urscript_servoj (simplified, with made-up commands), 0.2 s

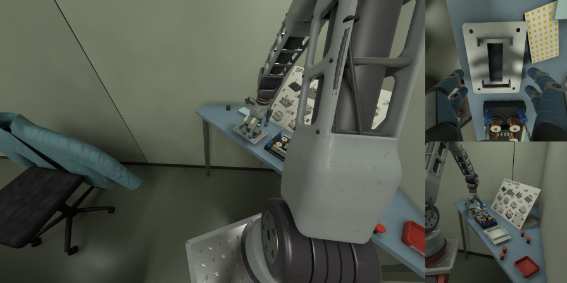R joints 24 30 114 0 36 42, 755 -204 52, 0 0 -100, 41 -91 0, 113, tips 18 -65 147, 18 64 147, -18 64 147, -18 -64 147. Torso joints 355. Base. Camera 307 166 527, 66 -21 -73, -30 -95 0
servoj([0.4211, 0.5178, 1.9934, -0.0047, 0.6335, 0.7335])
rq_move(27)
set_thumb([0.018, -0.065, 0.147])
set_index([0.018, 0.064, 0.147])
set_middle([-0.018, 0.064, 0.147])
set_ring([-0.018, -0.064, 0.147])
set_torso([0.355])
set_base([0.000, 0.000, 0.0000])

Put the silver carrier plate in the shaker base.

servoj([0.4206, 0.5170, 1.9936, -0.0043, 0.6338, 0.7326])
rq_move(7)
set_thumb([0.018, -0.069, 0.147])
set_index([0.018, 0.069, 0.147])
set_middle([-0.018, 0.069, 0.147])
set_ring([-0.018, -0.069, 0.147])
